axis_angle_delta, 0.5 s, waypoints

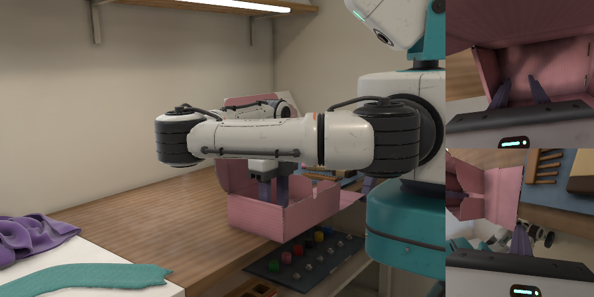R 297 -287 -10, 1 64 -77, -2 -77 -64, 0. L 363 68 15, 1 0 -100, -4 -100 0, 48. Base. Camera -168 806 380, 67 -72 -20, -74 -67 -4

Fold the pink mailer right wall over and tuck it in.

right position: 0.1 0.8 3.4; gripper: 0.0
left position: 0.0 0.0 -1.2; rotation: 0.01 0.99 -0.14 0.2
base: 0.0 0.0 0.0
